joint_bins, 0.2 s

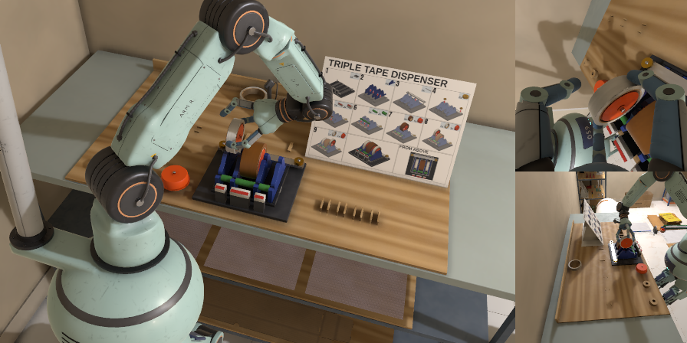R joints 36 34 105 46 85 25, 375 -76 192, -3 85 -52, 2 -52 -85, 82, tips 0 -42 145, 49 21 147, -48 21 147. Torso joints 280. Base. Camera -612 -445 1035, 69 21 -69, 32 -95 3

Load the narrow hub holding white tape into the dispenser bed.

128 130 128 128 127 127 121 128 128 128 128 128 128 128 128 128 128 128 128 128
